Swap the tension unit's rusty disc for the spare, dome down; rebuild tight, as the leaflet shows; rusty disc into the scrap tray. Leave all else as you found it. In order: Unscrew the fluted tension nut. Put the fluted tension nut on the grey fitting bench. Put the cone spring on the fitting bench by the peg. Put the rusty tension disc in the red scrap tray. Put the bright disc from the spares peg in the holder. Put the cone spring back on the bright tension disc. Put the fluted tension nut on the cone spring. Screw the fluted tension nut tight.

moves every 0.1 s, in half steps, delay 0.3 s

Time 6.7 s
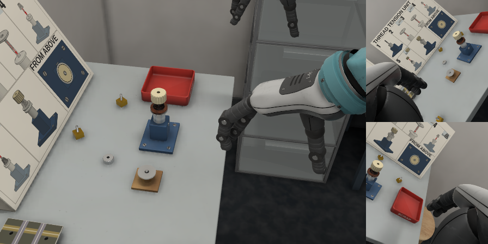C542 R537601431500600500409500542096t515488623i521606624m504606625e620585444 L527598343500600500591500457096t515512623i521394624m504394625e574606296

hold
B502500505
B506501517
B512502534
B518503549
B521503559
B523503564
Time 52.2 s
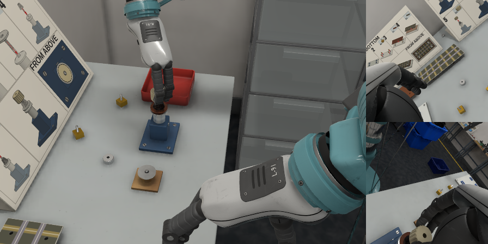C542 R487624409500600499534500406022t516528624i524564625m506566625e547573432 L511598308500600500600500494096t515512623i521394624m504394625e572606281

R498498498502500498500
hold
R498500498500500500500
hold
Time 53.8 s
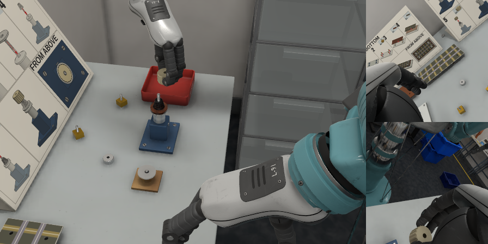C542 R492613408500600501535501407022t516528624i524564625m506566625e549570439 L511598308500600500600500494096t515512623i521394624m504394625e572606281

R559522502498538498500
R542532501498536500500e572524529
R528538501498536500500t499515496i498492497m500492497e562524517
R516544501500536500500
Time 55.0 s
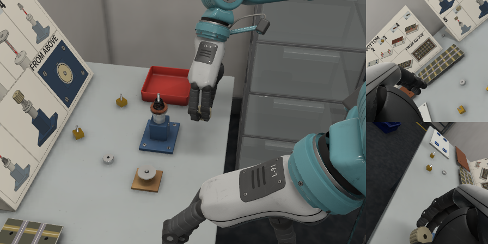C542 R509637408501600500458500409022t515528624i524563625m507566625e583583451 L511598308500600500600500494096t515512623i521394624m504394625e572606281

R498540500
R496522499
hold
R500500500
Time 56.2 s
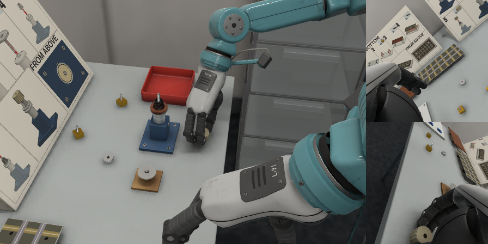C542 R509651408500600500446500416025t516526625i524565625m506567625e587589447 L511598308500600500600500494096t515512623i521394624m504394625e572606281

Rt499491500i500507500m500507500
Rm500504500
Rt500493499i500504500
hold
R500500500500502500500t500497500
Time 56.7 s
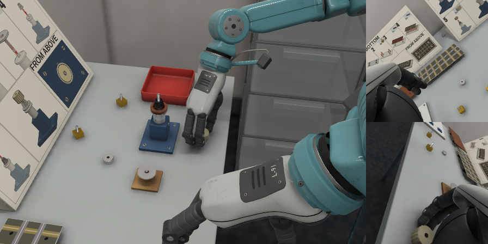C542 R509652408500600500446500416034t515523625i524570625m507572625e587589447 L511598308500600500600500494096t515512623i521394624m504394625e572606281

R500486500500510500500t500502500
R500470500500518500500
R498452498500528500500t500503500
R499440496500534500500
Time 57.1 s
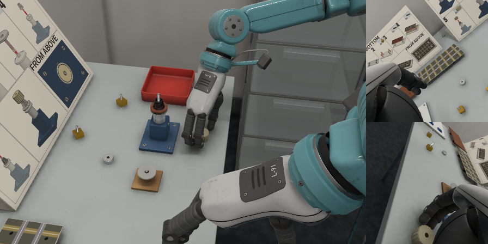C542 R509651408500600500445500416043t515516624i524574625m507574625e587589447 L511598308500600500600500494096t515512623i521394624m504394625e572606281

R501434496500536500500
R502434500500538500500
R502434502500538500500
R500436502500536500500
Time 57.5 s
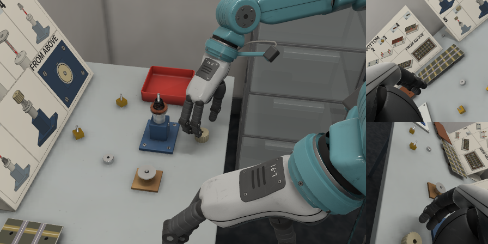C542 R509640408500600500429500430040t515519624i524574625m507574625e592586450 L511598308500600500600500494096t515512623i521394624m504394625e572606281

R496446501500536500500
R492454499500538500500
R484460499500538500500
R474462500500538500500
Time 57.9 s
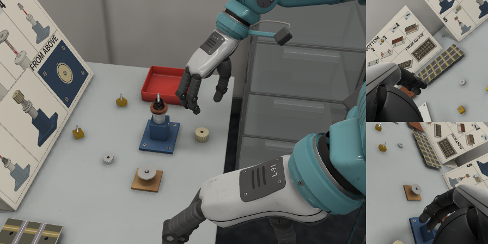C542 R509627408500600500412500452040t515519624i524574625m507574625e594586451 L511598308500600500600500494096t515512623i521394624m504394625e572606281

R457472501500536500500
R445482501500536500500
R437492499500536498500
R435498499500536500500
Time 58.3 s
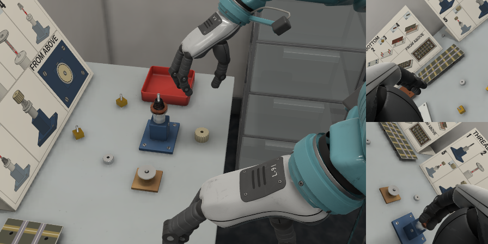C542 R505618408500600500402500478040t515519624i524574625m507574625e588590446 L511598308500600500600500494096t515512623i521394624m504394625e572606281

R445512499500532500500
R457526501502526500500
R473542502502516500500
R487552502
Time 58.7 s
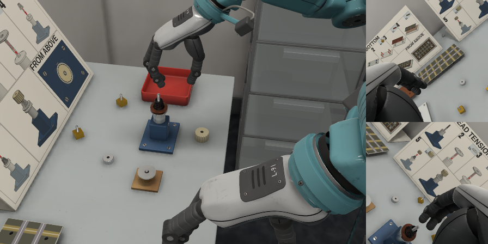C542 R492617408500600499400500505040t515519624i524574625m507574625e576593436 L511598308500600500600500494096t515512623i521394624m504394625e572606281

R498550502
R500540500
R500524500
hold
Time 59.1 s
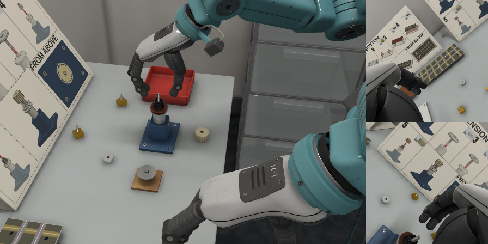C542 R487625408501600500401501515040t515519624i524574625m507574625e575595433 L511598308500600500600500494096t515512623i521394624m504394625e572606281

hold
hold
Rt500504500i500496500m500495500
Rt500510500i500490500m500490500
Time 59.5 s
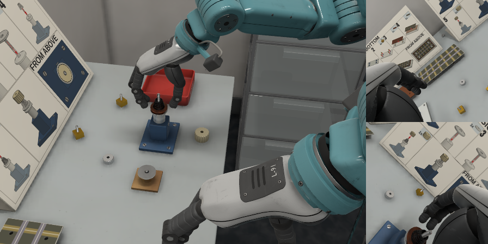C542 R487630408501600500401500515040t515519624i524574625m507574625e577596432 L511598308500600500600500494096t515512623i521394624m504394625e572606281

R498500502t500511500i500489500m500489500
Rt500509500i499496500m500495500
Rt500502500i499496500m500496500
Rt500502500m500498500
Rt500501500i500499500
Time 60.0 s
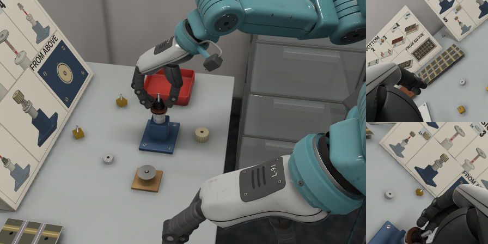C542 R486630408501600500401500515020t515529624i524564625m507564625e576596432 L511598308500600500600500494096t515512623i521394624m504394625e572606281

hold
Rt500503499i500499499m500498499
Ri500498500
hold
hold
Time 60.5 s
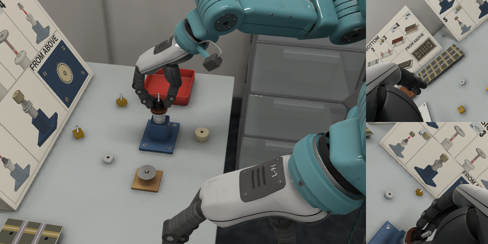C542 R486630408500600500401500515018t515530624i524563625m507562626e576596432 L511598308500600500600500494096t515512623i521394624m504394625e572606281

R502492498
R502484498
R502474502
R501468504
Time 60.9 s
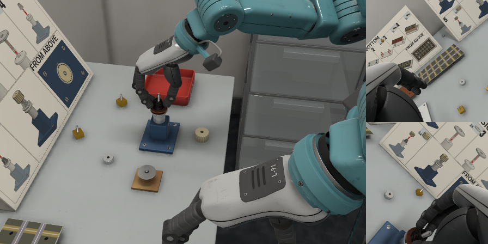C542 R486630408500600500401500515017t515531624i524562625m507562625e576596432 L511598308500600500600500494096t515512623i521394624m504394625e572606281

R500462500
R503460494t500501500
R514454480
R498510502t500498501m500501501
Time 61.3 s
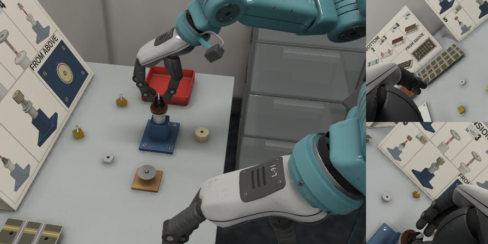C542 R487625409500600500401500515015t515532624i524561625m507561625e576595433 L511598308500600500600500494096t515512623i521394624m504394625e572606281

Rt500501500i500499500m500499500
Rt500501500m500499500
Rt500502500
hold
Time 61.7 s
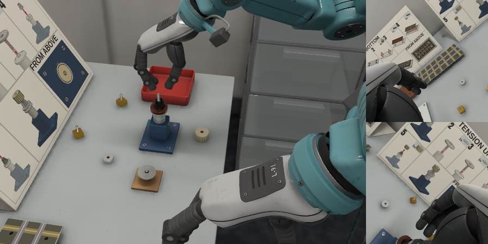C542 R487622408501600500401501515014t515532624i524561625m507561625e574595433 L511598308500600500600500494096t515512623i521394624m504394625e572606281

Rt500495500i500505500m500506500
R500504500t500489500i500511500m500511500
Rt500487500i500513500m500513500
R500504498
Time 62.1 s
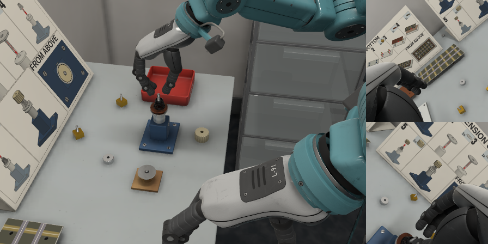C542 R487622408500600500401500515012t515533624i524560625m507560625e574595433 L511598308500600500600500494096t515512623i521394624m504394625e572606281

R500510500
R500524502
R500534502500500502500
R500534502
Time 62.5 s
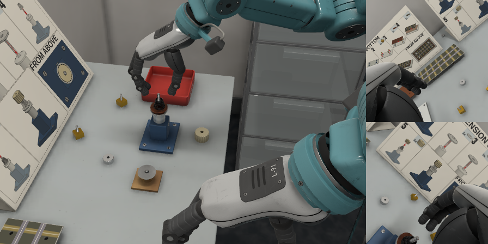C542 R487623408500600500401500515037t515521624i524573625m507573625e575595433 L511598308500600500600500494096t515512623i521394624m504394625e572606281

R500526502
R500514500
hold
hold
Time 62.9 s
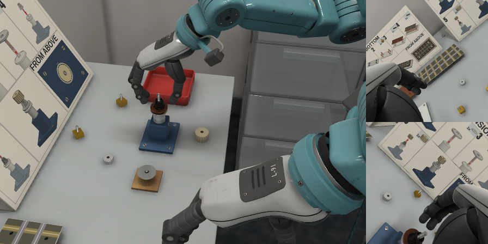C542 R487629409500600500401500515040t515520624i524574625m507574625e577596432 L511598308500600500600500494096t515512623i521394624m504394625e572606281

R500500500t500501500i500499500
Rt500506500i500494500m500494500
R502498500t500512500i500488500m500489500
Ri500489500m500489500
Rt500502500i500499500m500499500
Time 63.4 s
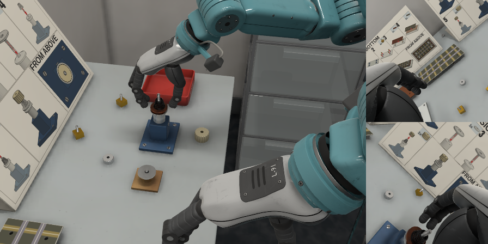C542 R487630409500600500401500515036t515521624i524572625m507573625e577596432 L511598308500600500600500494096t515512623i521394624m504394625e572606281

Ri500499500m500500501
Rt500502500i500498500m500498500
Rt500502500m500497500
Rt500500501i500499500m500499500
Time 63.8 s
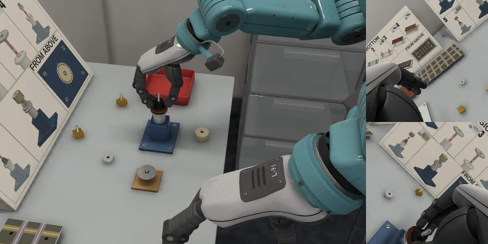C542 R487630409500600500401500515022t515528624i524565626m507565625e577596432 L511598308500600500600500494096t515512623i521394624m504394625e572606281

Rt500500501i500499500
Rt500503499i500498499m500498499
Rt500505499m500497499
Ri500497500
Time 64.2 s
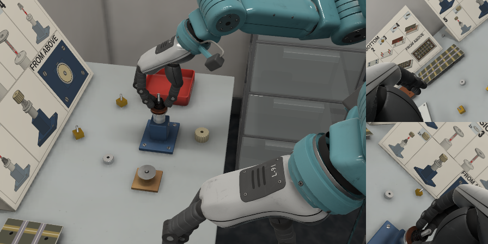C542 R487630409500600500401500515019t515529625i524562626m507563625e577596432 L511598308500600500600500494096t515512623i521394624m504394625e572606281

hold
R500496500
R500488500
R500478500t500502499
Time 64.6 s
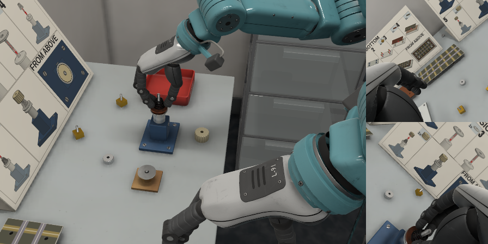C542 R487630409500600500401500515016t515531624i524561626m507562625e577596432 L511598308500600500600500494096t515512623i521394624m504394625e572606281

R500468500
R500462500i499499499m500499500
R500458500t501503499
R510452488
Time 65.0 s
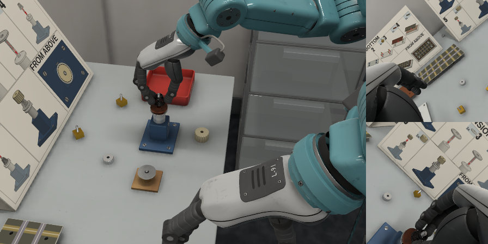C542 R487627409500600500401500515016t515530624i524560626m507561625e577596432 L511598308500600500600500494096t515512623i521394624m504394625e572606281

R523446470i500498500
R538460446t500503500
R551482426m500498499
R556512420i500498499
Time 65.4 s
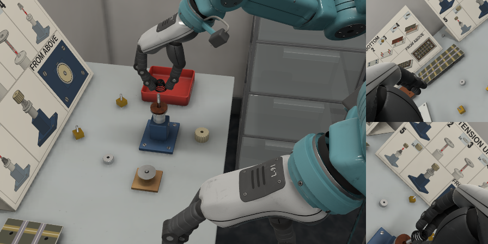C542 R489616406499600500401499515016t516531624i524561626m507562625e574594433 L511598308500600500600500494096t515512623i521394624m504394625e572606281

R551536430
R537566451t500502499m500499500
R519592473e542516491
R508602489t500503499
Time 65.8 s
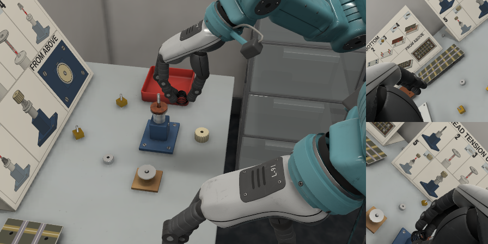C542 R499616392499600500401499515016t515530625i524560626m507561625e576598428 L511598308500600500600500494096t515512623i521394624m504394625e572606281

R502600500
R502588502
R502572500
R502554498
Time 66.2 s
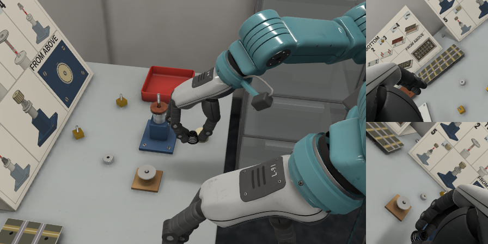C542 R503637387500600500401500515016t515530624i524560625m507561625e586602425 L511598308500600500600500494096t515512623i521394624m504394625e572606281

R500540498
R502524498
hold
hold
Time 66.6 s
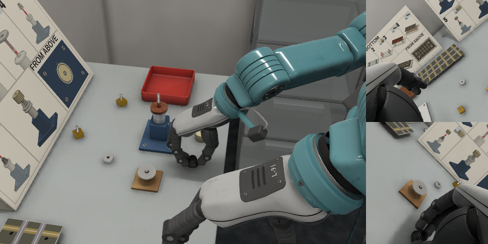C542 R503649387500600500401500515016t515530624i524560625m507561625e589603423 L511598308500600500600500494096t515512623i521394624m504394625e572606281

hold
R498502502t500502500
Rt500501500i500499500m500499500
Rt500499500i500501500m500501500
R500494500t500499500i500502500m500502500
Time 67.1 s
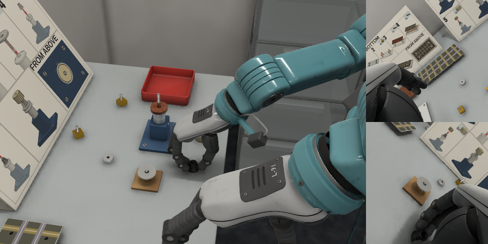C542 R503651386500600500401500515016t515530624i524560625m507561625e590604423 L511598308500600500600500494096t515512623i521394624m504394625e572606281

R500474498t500498500i500503500m500503500
R498450498t500497500i500504500m500504500
R498426498t500492500i500510500m500509500e480492511
R500410498t500489500i500513500m500512500e474490512
